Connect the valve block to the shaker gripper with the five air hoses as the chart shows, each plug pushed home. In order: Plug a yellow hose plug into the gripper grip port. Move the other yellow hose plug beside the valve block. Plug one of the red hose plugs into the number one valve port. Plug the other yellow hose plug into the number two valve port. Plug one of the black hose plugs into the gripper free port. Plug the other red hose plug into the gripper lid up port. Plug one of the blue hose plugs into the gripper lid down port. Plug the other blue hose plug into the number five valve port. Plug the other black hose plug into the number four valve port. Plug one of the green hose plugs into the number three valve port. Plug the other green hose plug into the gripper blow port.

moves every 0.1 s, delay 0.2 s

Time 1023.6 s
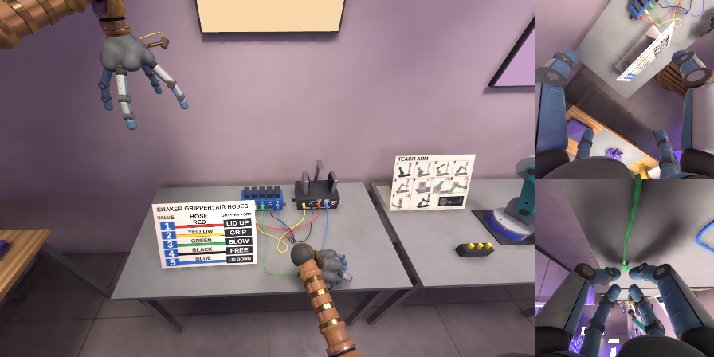C544 R579734352567574509545450574028t500476679i524500678m500524679r476500679e562678246 L412575411500600500600500503196t500610679i610500679m500390679r390500679e369532319

R501504499
R501504499
R501504499500499500500
R501504499
hold
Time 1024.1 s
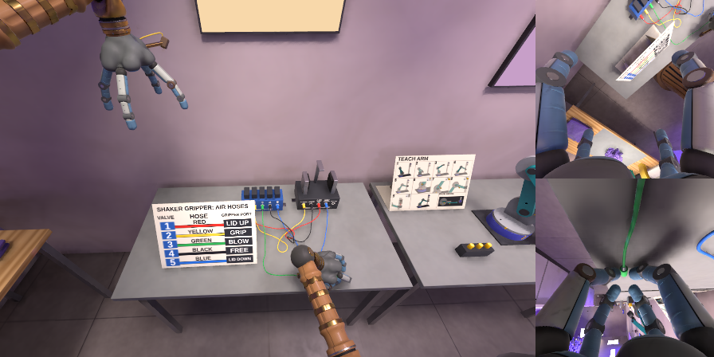C544 R579736352566574510545450574028t500476679i524500678m500524679r476500679e562678245 L412575411500600500600500503196t500610679i610500679m500390679r390500679e369532319

Rt500498501
R501500499t500497501
hold
Rt500496501
Rt500496502
Rt500496502
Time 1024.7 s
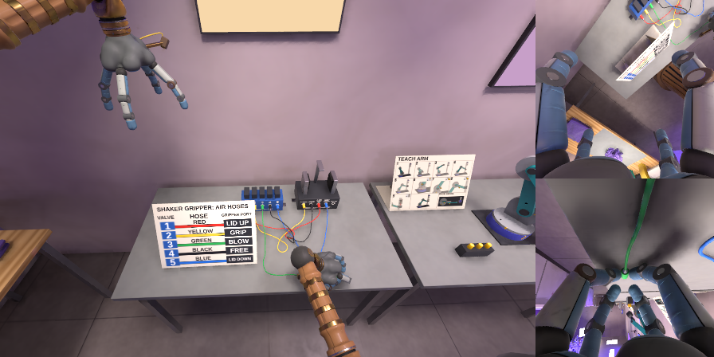C544 R579737352566574510544450574026t500478678i524500678m500524679r476500679e562678245 L412575411500600500600500503196t500610679i610500679m500390679r390500679e369532319

R501500499
Rt500502501i496500500m500495500r505500500
Rt500503501
R501501500t500504501i496500500m500495500r506500500
Rt500499500i495500500m500495500r505500500
Rt500501500i497499499m500498499r503500499
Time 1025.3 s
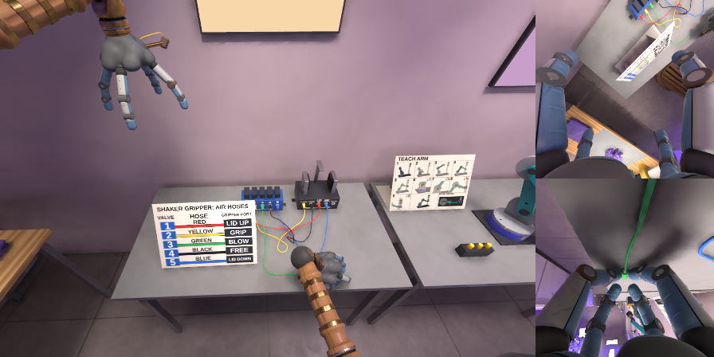C544 R579737352566574510544450574022t500479679i522500679m500521679r479500679e562678245 L412575411500600500600500503196t500610679i610500679m500390679r390500679e369532319

Rt500503498i493499496m500495497r506500496
Rt500507497i490499494m500492495r509500494
hold
Rt500504498i495498498m500498499r501500499
Rt500499500i500497500m500502501r497501502
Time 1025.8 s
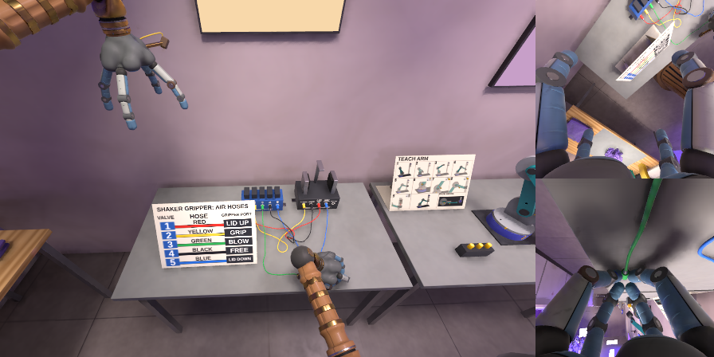C544 R579737353566574510544450574012t500482678i517502677m500513676r488500676e562678245 L412575411500600500600500503196t500610679i610500679m500390679r390500679e369532319

Rt500499500
hold
Rt500501500i499498500m500499500r501500500
Ri498498499m500498499r502500499
Rt500502499i496498498m500497498r503500498
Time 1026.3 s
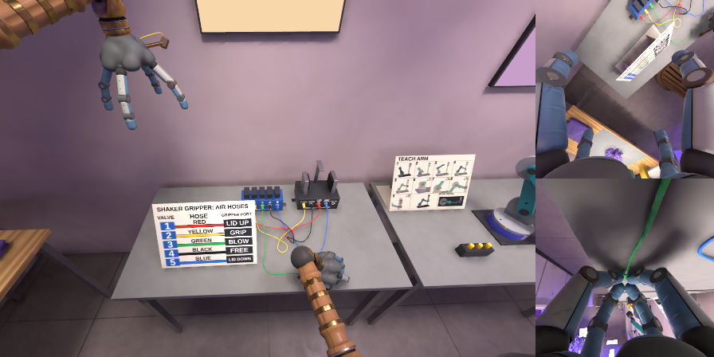C544 R579737353566574510544450574010t500484677i516502677m500514676r487500677e562678245 L412575411500600500600500503196t500610679i610500679m500390679r390500679e369532319

R500501499t500503499i495498498m500496498r504500498
R500502499t500501500i498498499m499500500r500501500
Rt500499501i500497500m500501501r499500501
R501502499t500499500i499497499
R501503500t500500499i498497499m500498499r501500499
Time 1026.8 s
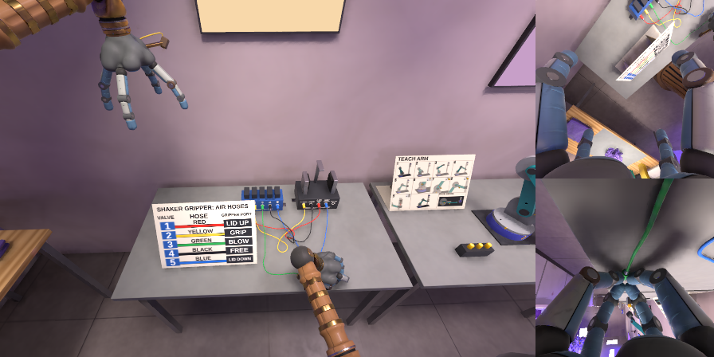C544 R578737353566574510544450574007t500486677i515503676m500512676r488500676e562678245 L412575411500600500600500503196t500610679i610500679m500390679r390500679e369532319

R501504500t500501499i497497498m500497498r503500498
Rt500501500i496497498m500496498r504500498
Rt500502500i495496498m500495498r504500498
hold
hold
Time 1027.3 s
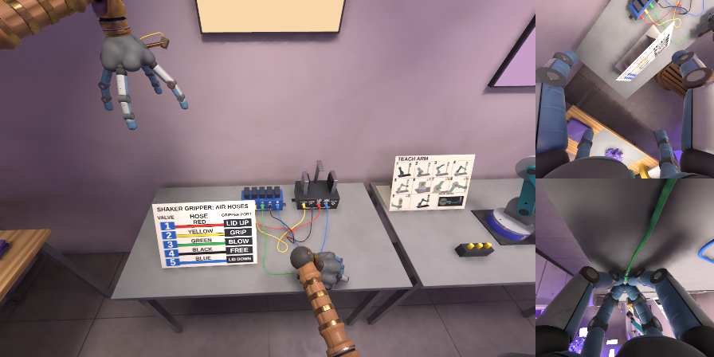C544 R578738353566574510544450574007t500486676i515504676m500513676r488500676e562678246 L412575411500600500600500503196t500610679i610500679m500390679r390500679e369532320

hold
Rt500501500i496496498m500497498r503500498
R501501500t500498501i499496500m500501500r499500500
R501500500t500495502i503496502m500505502r494500502
R500499500t500495503i504496503m500506503r493500503
R499499500t500495503i504496503
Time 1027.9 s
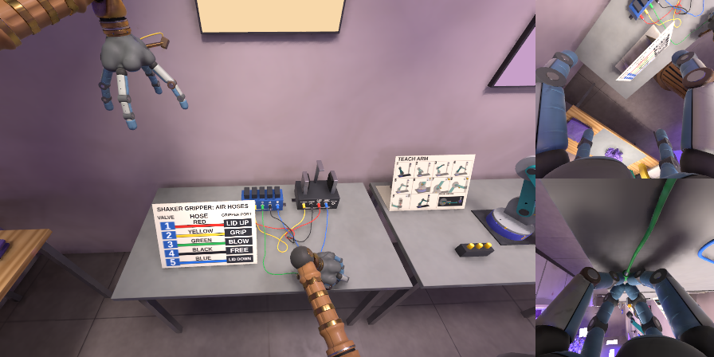C544 R578738353566574510544450575007t500486676i515504676m500513676r487500676e562678246 L412575411500600500600500503196t500610679i610500679m500390679r390500679e369532320

R497499501499501500500t500495502i504496502
R496500501499502500500t500497501i504495501
R496500501499502500500t500498501i503495501
R496499500i503496501
R496499500499501500500i502496501
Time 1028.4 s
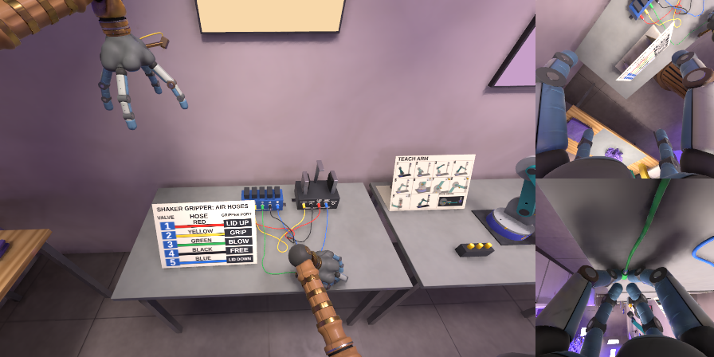C544 R577737353566574508546451574018t500480679i519501679m500518679r482500679e561678247 L412575411500600500600500503196t500610679i610500679m500390679r390500679e369532319

R497500500499502500500
R497500500499502500500t500501500i500497501
R498500500499501501500
R500502500t500502499i499498500
R502503499
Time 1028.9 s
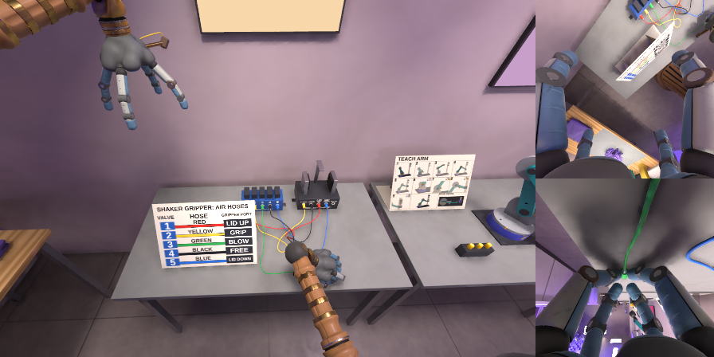C544 R574737354567574505548453574019t500479680i521499680m500518679r481500679e560678251 L412575411500600500600500503196t500610679i610500679m500390679r390500679e369532319

R502503499i499498499
R502503499t500501499i498498499
R502503499i498497499
hold
Ri498496499
Rt500500501
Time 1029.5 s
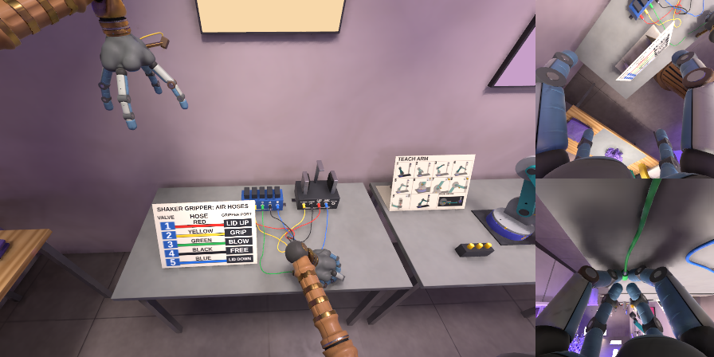C544 R574737354566575505548453574017t500482678i520501679m500518679r481500679e560678251 L412575411500600500600500503196t500610679i610500679m500390679r390500679e369532320

hold
R502500499
R502500497i497495499
R502501494500498499500
R502501492500497499500
R502501492500497500500
R502501492500497500500t500499500
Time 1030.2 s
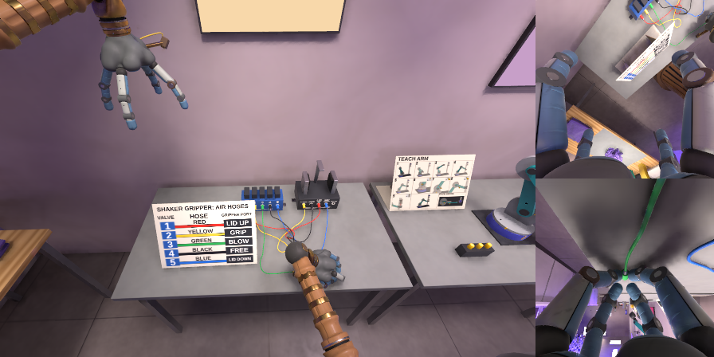C544 R574737353566575505547453575017t500482679i520501679m500518679r481500679e560678249 L412575411500600500600500503196t500610679i610500679m500390679r390500679e369532319

R502501492500497500500i496495498
R502501493500497500500
R502501493500497500500i496494498
R503501493500497500500
R502501493500496500500
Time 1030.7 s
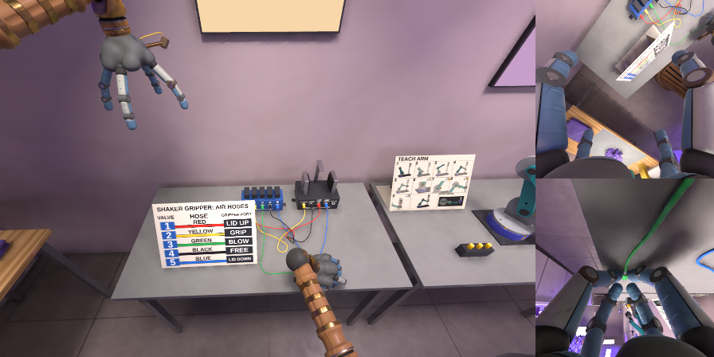C544 R574737349566574510542453577018t500481679i520500679m500518679r481500679e562678243 L412575411500600500600500503196t500610679i610500679m500390679r390500679e369532320

R502501494
Ri496495498
Ri495495498
Rt500501500
hold
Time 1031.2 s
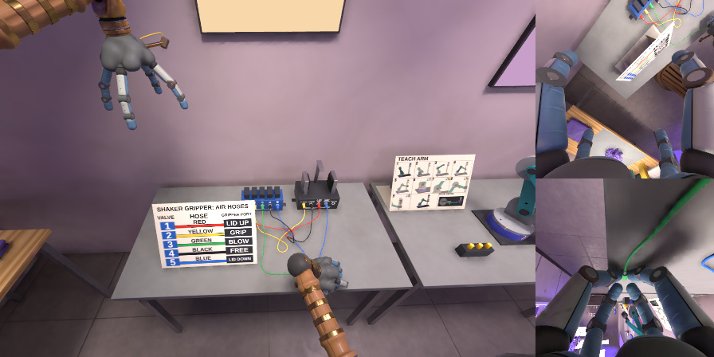C544 R575737347566574512539453579018t500481679i519500679m500518679r481500679e564678240 L412575411500600500600500503196t500610679i610500679m500390679r390500679e369532320

R501502497500499500500i495495497
R501502496500498500500
R501501494499497500500
R502501494500497500500
R502501494500497500500i495494498
R502500493500497500500
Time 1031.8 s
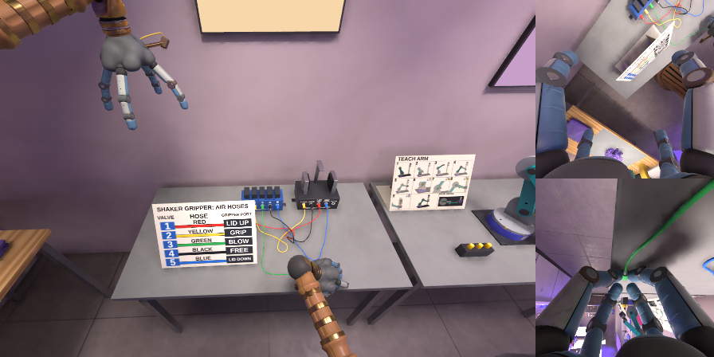C544 R575737346565575514536453581017t500482679i519501679m500518679r481500679e564678238 L412575411500600500600500503196t500610679i610500679m500390679r390500679e369532319

R502500494500497500500
R502501494500498500500i494494497
R502501494500498500500i494494497
R502501494500497500500
R502501495
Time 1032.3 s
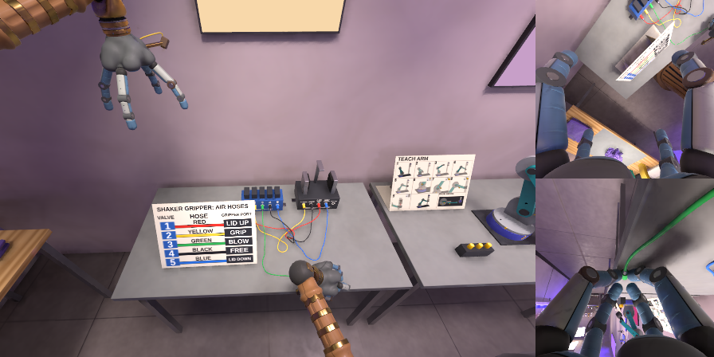C544 R575737344564575517532453582017t500481679i519500679m500518679r481500679e566678234 L412575411500600500600500503196t500610679i610500679m500390679r390500679e369532320

R501501496500499500500t500500499
R501501498
Rt500501499
Ri494494497
R501500499
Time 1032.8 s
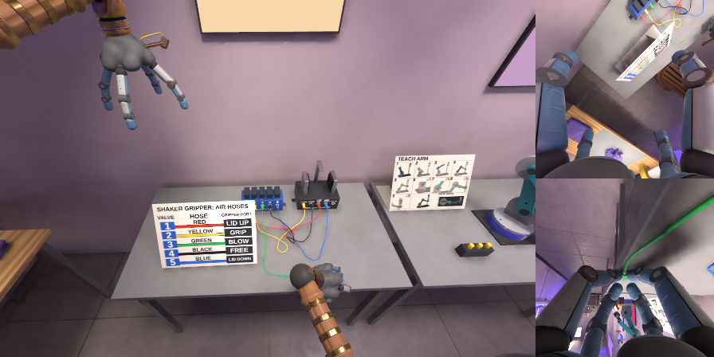C544 R575737343564574519530453583018t500480679i519500679m500518679r481500679e567677231 L412575411500600500600500503196t500610679i610500679m500390679r390500679e369532320

hold
R501500499
Rt500502500
Rt500503500
R501500499
Rt500503499
hold
Rt500500498i496495497m500503500r497500500
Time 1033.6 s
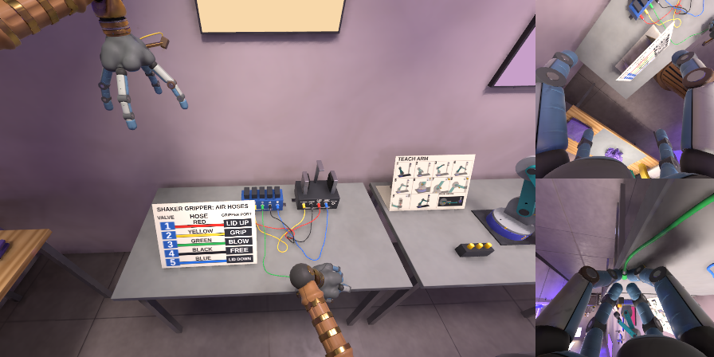C544 R575737343564574519530453583018t500481680i519499679m500518679r481500679e567677232 L412575411500600500600500503196t500610679i610500679m500390679r390500679e369532320

R502501499501501500500t500497498i500495497m500506500r495500500
R502501498502502500500t500497498
R502501498502502500500t500497499i501496498
R501501498503503499500i502497499
R501500498503504499500i503498500
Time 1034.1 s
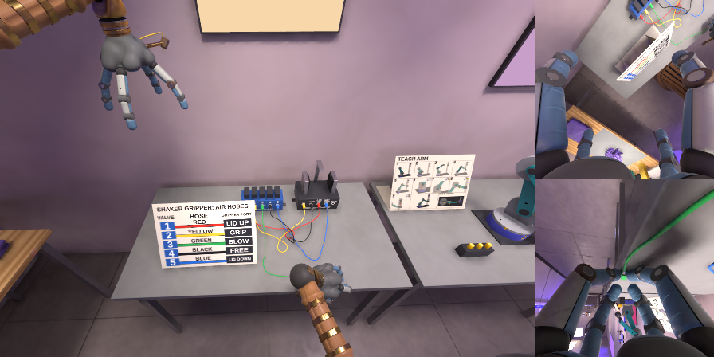C544 R575737342564574519531452582025t500477678i519498677m500522679r478500678e567677231 L412575411500600500600500503196t500610679i610500679m500390679r390500679e369532320

R502500498503504499500t500501500i501501501m500496498r504500498
R502500498503504499500t500504498i495502499m500491496r508500496
R501500498503504499500t500506498i492502497m500489495r510500495
R501499499504503499500t500504498
R501499499504503499500i497499499m500498499r502500500
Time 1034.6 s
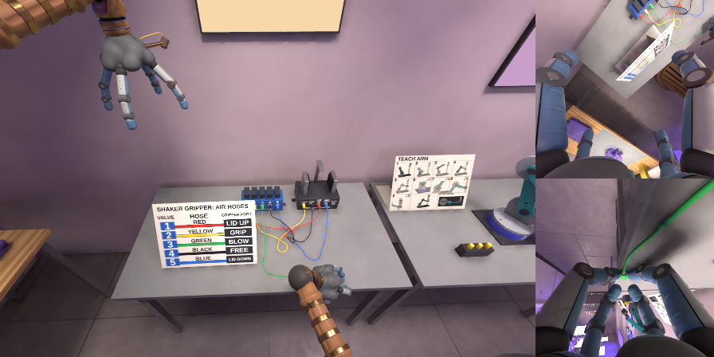C544 R576737342567572518536447577024t500477677i521499677m500520677r480500677e567677232 L412575411500600500600500503196t500610679i610500679m500390679r390500679e369532320

R501500499503503500500t500500501i501498501m500504502r497500502
R501500499504503500500t500499501m500505503r495500503
R501500498504503499500
R501500498504502499500t500501499m500501501r499500501
R500500498505502499500
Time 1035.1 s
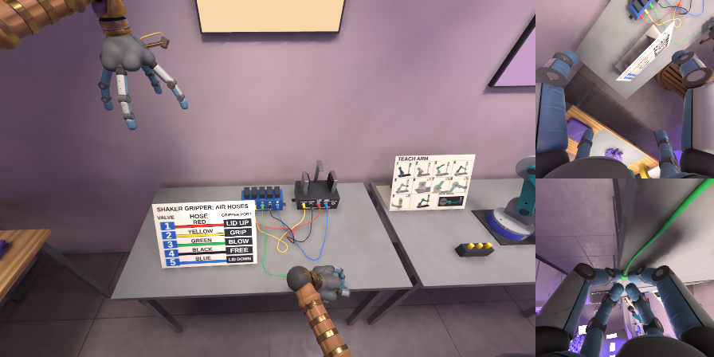C544 R576737342569570519540441570020t500477678i519501677m500517676r484500676e566677232 L411575411500600500600500503196t500610679i610500679m500390679r390500679e369532320

R500501497504502499500
R501501498503502500500t500501500i500499500m500501500r499500500
R501500499503501500500t500500501i501499501r498500501
Rm500502501
Ri501499501r498500501
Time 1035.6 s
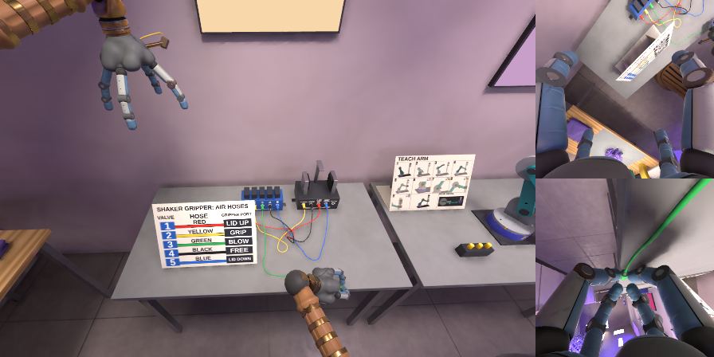C544 R576737341571567521542436564021t500478677i520501677m500518677r482500677e567677231 L412575411500600500600500503196t500610679i610500679m500390679r390500679e369532320

hold
hold
hold
hold
R501501499
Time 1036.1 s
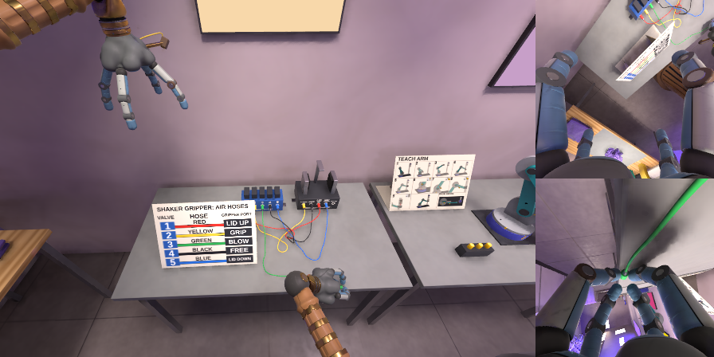C544 R576737341571567522542435563022t500477678i521501678m500519678r480500678e567677230 L412575411500600500600500503196t500610679i610500679m500390679r390500679e369532320

hold
Ri501499500m500503500r497500500
Rm500501500r500500501
Ri500499500
hold
